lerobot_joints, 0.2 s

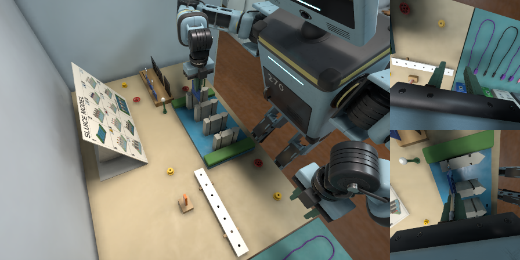R joints 119 52 -84 130 -83 96 -12, 380 -204 191, 0 0 -100, -100 0 0, 3. L joints 123 78 -79 128 102 -103 51, 365 356 233, 0 0 -100, 1 100 0, 41. Torso joints 417. Base. Camera 690 380 757, -28 -54 -79, -90 44 1
{"right_j1.pos": 118.8, "right_j2.pos": 52.2, "right_j3.pos": -83.6, "right_j4.pos": 129.8, "right_j5.pos": -82.8, "right_j6.pos": 95.6, "right_j7.pos": -11.8, "right_grip.pos": 3, "left_j1.pos": 122.6, "left_j2.pos": 77.9, "left_j3.pos": -79.4, "left_j4.pos": 128.0, "left_j5.pos": 102.2, "left_j6.pos": -103.0, "left_j7.pos": 51.3, "left_grip.pos": 37, "t1.pos": 416.8, "forward.pos": 0.0, "left.pos": 0.0, "turn_left.pos": 0.0}

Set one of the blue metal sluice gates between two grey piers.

{"right_j1.pos": 118.7, "right_j2.pos": 52.2, "right_j3.pos": -83.6, "right_j4.pos": 129.8, "right_j5.pos": -82.9, "right_j6.pos": 95.6, "right_j7.pos": -11.9, "right_grip.pos": 0, "left_j1.pos": 122.6, "left_j2.pos": 77.9, "left_j3.pos": -79.4, "left_j4.pos": 128.0, "left_j5.pos": 102.2, "left_j6.pos": -103.0, "left_j7.pos": 51.3, "left_grip.pos": 37, "t1.pos": 416.8, "forward.pos": 0.1, "left.pos": 0.0, "turn_left.pos": 0.0}
